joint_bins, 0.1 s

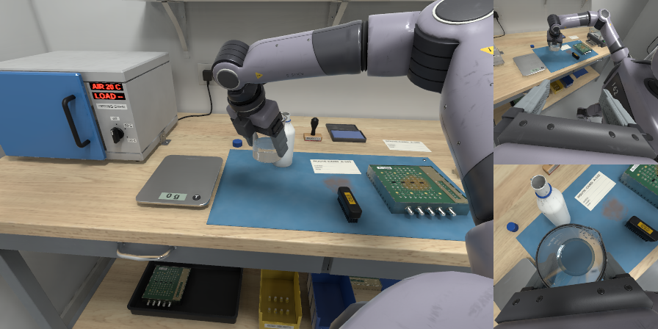R joints -50 136 45 86 -89 89 111, 507 -433 123, 9 -49 -87, -98 -18 0, 72. L joints 82 39 -27 108 -58 85 -7, 343 106 351, -2 -89 -45, -100 0 4, 94. Torso joints 337. Camera 128 -58 383, 66 -55 -51, -64 -77 0

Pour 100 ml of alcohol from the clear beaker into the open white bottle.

133 121 124 146 127 131 143 170 129 128 128 127 128 128 128 255 127
